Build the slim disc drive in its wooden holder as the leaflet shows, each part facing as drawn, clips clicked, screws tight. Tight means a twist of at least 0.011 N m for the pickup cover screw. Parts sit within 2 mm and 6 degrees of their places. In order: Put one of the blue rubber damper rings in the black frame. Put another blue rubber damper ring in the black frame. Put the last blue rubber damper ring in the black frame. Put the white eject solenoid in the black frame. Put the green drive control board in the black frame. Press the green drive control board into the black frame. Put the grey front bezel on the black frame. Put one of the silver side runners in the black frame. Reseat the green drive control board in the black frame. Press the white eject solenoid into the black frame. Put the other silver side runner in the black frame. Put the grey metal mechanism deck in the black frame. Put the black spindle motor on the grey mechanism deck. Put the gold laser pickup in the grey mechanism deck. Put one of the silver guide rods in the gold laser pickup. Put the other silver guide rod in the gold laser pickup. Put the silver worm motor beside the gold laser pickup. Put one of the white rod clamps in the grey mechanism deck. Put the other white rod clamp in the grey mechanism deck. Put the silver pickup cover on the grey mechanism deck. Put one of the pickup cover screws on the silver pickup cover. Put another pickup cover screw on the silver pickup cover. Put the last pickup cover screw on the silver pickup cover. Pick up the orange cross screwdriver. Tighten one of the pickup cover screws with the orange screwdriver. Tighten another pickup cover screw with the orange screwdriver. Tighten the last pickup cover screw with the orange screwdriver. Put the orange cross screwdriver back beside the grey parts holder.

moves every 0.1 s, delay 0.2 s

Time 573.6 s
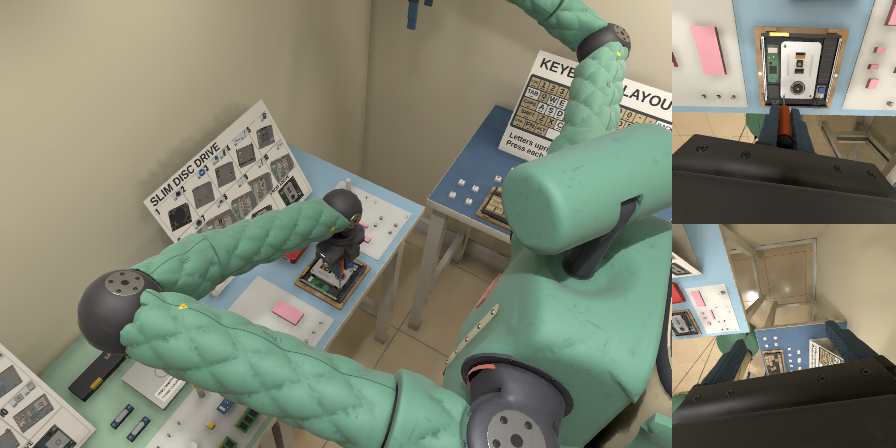C551 R551691577500600500543500590110e660691543 L502772439500600500571500570015e427670349

L500500499500506500500
L500500499500513500500
L500500499500520500500
L500500499500525500500
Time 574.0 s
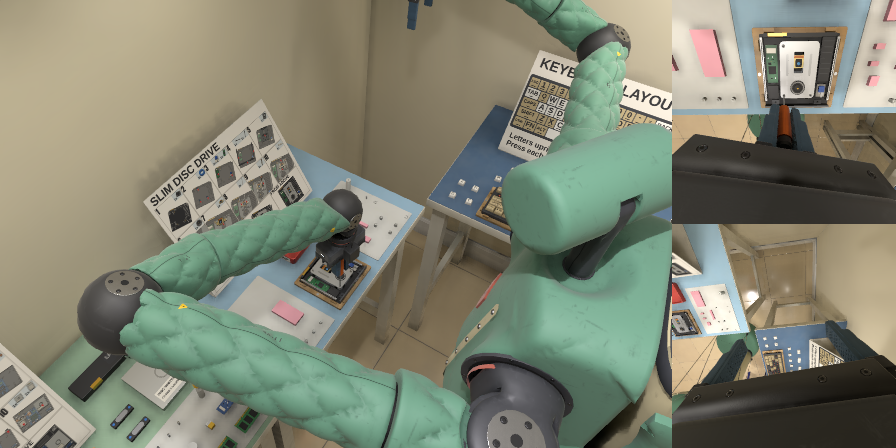C551 R551691577500600500543500590110e660691543 L502772439500600500575500566015e427670349

L501500499500528500500
L501500498500529501500e502500506
L501500498501529500500e502499505
L500500499500529500500
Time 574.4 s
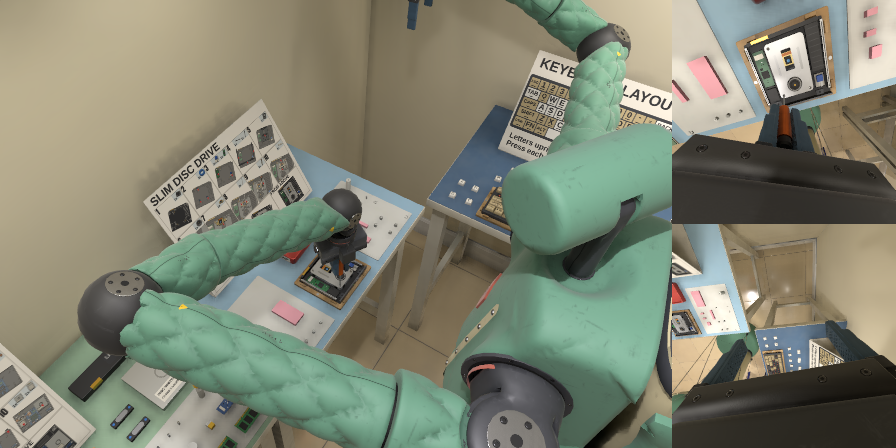C551 R551691577500600500543500590110e660691543 L502772439500600500594500535015e427669350

L500500499500529500500
L500500499500528500500
L501500499501528500500
L501500499500528500500
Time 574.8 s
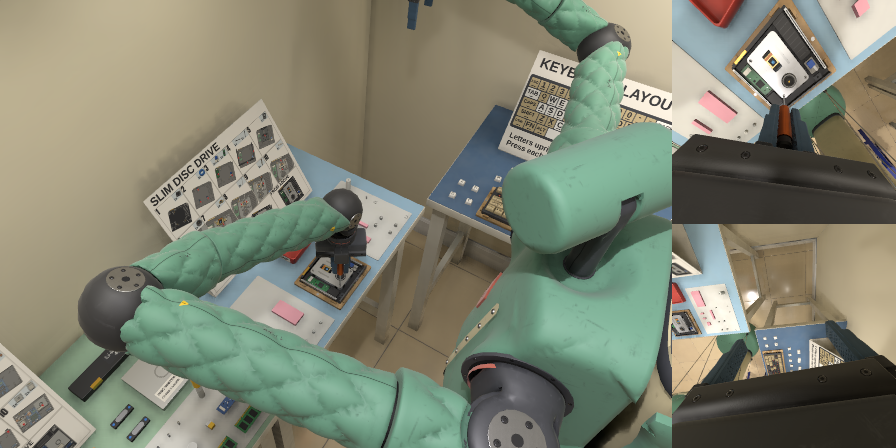C551 R551691577500600500543500590110e660691543 L502772439500600500600500495015e427669350

L501500499500528500500
L500500499500527500500e502500504
L500500499501517500500
hold
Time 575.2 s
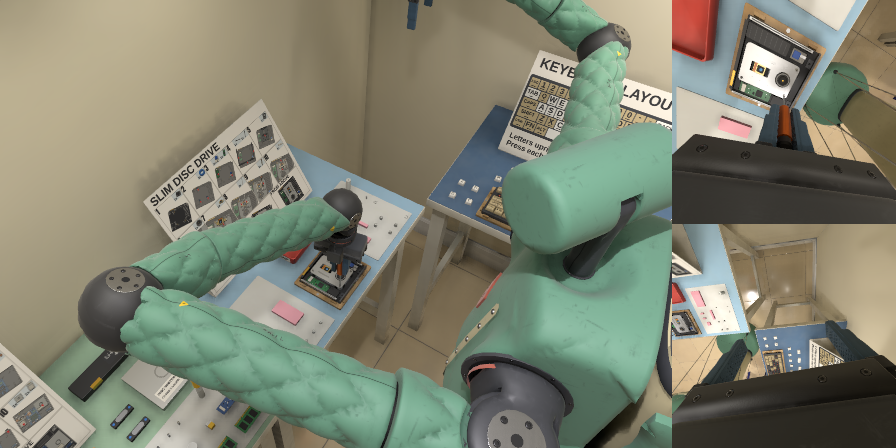C551 R551691577500600500543500590110e660691543 L502772439500600499589499455015e427668350

hold
hold
L501497499
L500494499
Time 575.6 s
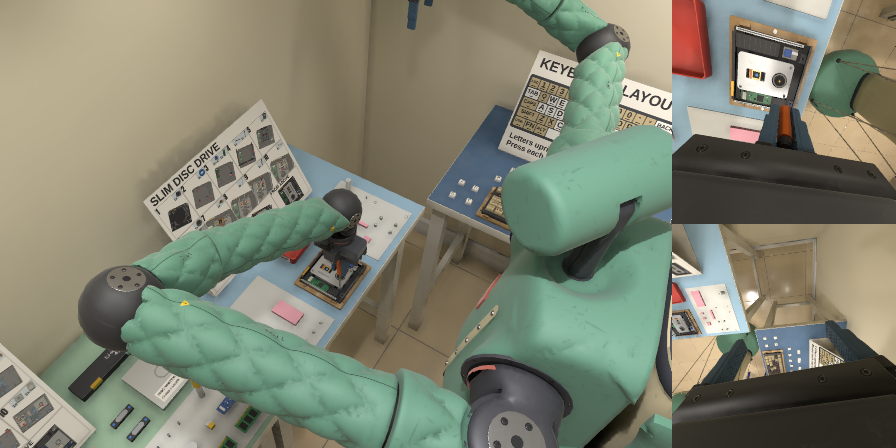C551 R551691577500600500543500590110e659691543 L502772439501600500585499447015e427668350

L500494498500494501500
L501496498500486500500
L501498498500471500500
L501499498500457500500e500504504
